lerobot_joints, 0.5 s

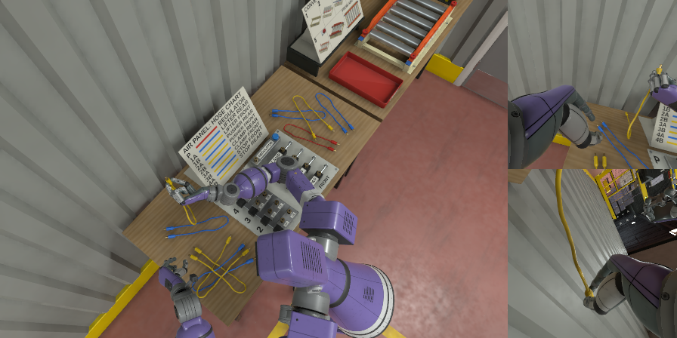R joints 84 50 -45 116 -19 -31 -26, 652 -181 1173, 84 -31 44, 34 94 1, 3, tips 17 34 124, 17 58 125, 6 46 62, -10 43 55. L joints 115 51 -58 113 78 -65 78, 549 68 1098, 1 -68 -73, -100 -2 0, 13, tips 15 -27 124, 15 -66 126, 6 -43 74, -10 -40 66. Torso joints 349. Base. Camera 206 234 2370, 13 -41 -90, -97 -25 -2
{"right_j1.pos": 84.4, "right_j2.pos": 49.6, "right_j3.pos": -44.7, "right_j4.pos": 116.1, "right_j5.pos": -18.8, "right_j6.pos": -31.3, "right_j7.pos": -26.1, "right_grip.pos": 3, "right_thumb_x.pos": 16.7, "right_thumb_y.pos": 33.7, "right_thumb_z.pos": 123.8, "right_index_x.pos": 16.8, "right_index_y.pos": 58.0, "right_index_z.pos": 125.3, "right_middle_x.pos": 6.3, "right_middle_y.pos": 45.7, "right_middle_z.pos": 62.0, "right_ring_x.pos": -9.8, "right_ring_y.pos": 43.3, "right_ring_z.pos": 55.2, "left_j1.pos": 115.3, "left_j2.pos": 51.5, "left_j3.pos": -58.4, "left_j4.pos": 112.8, "left_j5.pos": 78.1, "left_j6.pos": -65.1, "left_j7.pos": 77.9, "left_grip.pos": 14, "left_thumb_x.pos": 15.4, "left_thumb_y.pos": -26.8, "left_thumb_z.pos": 124.4, "left_index_x.pos": 15.3, "left_index_y.pos": -66.4, "left_index_z.pos": 125.5, "left_middle_x.pos": 6.0, "left_middle_y.pos": -43.5, "left_middle_z.pos": 74.0, "left_ring_x.pos": -9.8, "left_ring_y.pos": -40.0, "left_ring_z.pos": 66.5, "t1.pos": 349.2, "forward.pos": 0.0, "left.pos": 0.0, "turn_left.pos": 0.0}

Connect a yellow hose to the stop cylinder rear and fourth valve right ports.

{"right_j1.pos": 97.2, "right_j2.pos": 50.8, "right_j3.pos": -47.3, "right_j4.pos": 116.6, "right_j5.pos": -9.4, "right_j6.pos": -33.0, "right_j7.pos": -32.0, "right_grip.pos": 0, "right_thumb_x.pos": 16.9, "right_thumb_y.pos": 48.6, "right_thumb_z.pos": 118.7, "right_index_x.pos": 18.8, "right_index_y.pos": 43.0, "right_index_z.pos": 119.4, "right_middle_x.pos": 6.3, "right_middle_y.pos": 45.7, "right_middle_z.pos": 61.8, "right_ring_x.pos": -9.8, "right_ring_y.pos": 43.3, "right_ring_z.pos": 55.1, "left_j1.pos": 108.1, "left_j2.pos": 43.3, "left_j3.pos": -66.7, "left_j4.pos": 116.1, "left_j5.pos": 53.1, "left_j6.pos": -63.2, "left_j7.pos": 97.6, "left_grip.pos": 14, "left_thumb_x.pos": 15.2, "left_thumb_y.pos": -26.3, "left_thumb_z.pos": 124.4, "left_index_x.pos": 14.8, "left_index_y.pos": -66.3, "left_index_z.pos": 125.6, "left_middle_x.pos": 5.9, "left_middle_y.pos": -43.5, "left_middle_z.pos": 73.9, "left_ring_x.pos": -9.7, "left_ring_y.pos": -40.7, "left_ring_z.pos": 66.2, "t1.pos": 349.5, "forward.pos": -0.3, "left.pos": -0.1, "turn_left.pos": 0.0}
